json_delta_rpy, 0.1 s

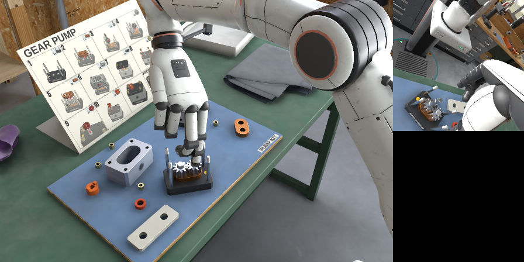R 594 -97 157, 10 16 -98, -87 49 0, 100, tips 21 -1 179, 28 138 180, 6 102 171, -14 57 94, -30 55 84. Base. Camera 199 396 708, 44 -62 -64, -82 -58 0

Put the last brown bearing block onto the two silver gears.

{"arm": {"grip": 1.00, "index": {"index_x": 1.9, "index_y": 1.7, "index_z": -0.8}, "middle": {"middle_x": 0.6, "middle_y": 4.2, "middle_z": -0.6}}}
